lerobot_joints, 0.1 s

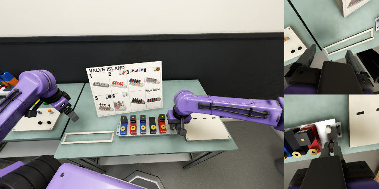R joints 110 33 66 117 -56 -85 86, 409 -78 77, 0 0 -100, 29 -96 0, 16. L joints 135 115 62 132 -35 -146 61, 311 436 148, 0 0 -100, -32 -95 0, 92. Torso joints 717. Base. Head 14 49. Camera 126 19 610, 64 16 -75, 25 -97 0
{"right_j1.pos": 110.0, "right_j2.pos": 33.4, "right_j3.pos": 65.6, "right_j4.pos": 116.7, "right_j5.pos": -56.0, "right_j6.pos": -84.7, "right_j7.pos": 85.8, "right_grip.pos": 17, "left_j1.pos": 134.9, "left_j2.pos": 114.9, "left_j3.pos": 62.2, "left_j4.pos": 132.2, "left_j5.pos": -35.1, "left_j6.pos": -146.4, "left_j7.pos": 61.2, "left_grip.pos": 98, "t1.pos": 716.6, "forward.pos": 0.0, "left.pos": 0.0, "turn_left.pos": 0.0, "pan.pos": 14.3, "tilt.pos": 48.6}

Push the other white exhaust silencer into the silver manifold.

{"right_j1.pos": 109.6, "right_j2.pos": 33.3, "right_j3.pos": 65.3, "right_j4.pos": 116.7, "right_j5.pos": -56.7, "right_j6.pos": -84.2, "right_j7.pos": 85.8, "right_grip.pos": 0, "left_j1.pos": 134.9, "left_j2.pos": 114.9, "left_j3.pos": 62.2, "left_j4.pos": 132.2, "left_j5.pos": -35.1, "left_j6.pos": -146.4, "left_j7.pos": 61.2, "left_grip.pos": 98, "t1.pos": 716.7, "forward.pos": 0.0, "left.pos": 0.0, "turn_left.pos": 0.0, "pan.pos": 14.2, "tilt.pos": 48.6}
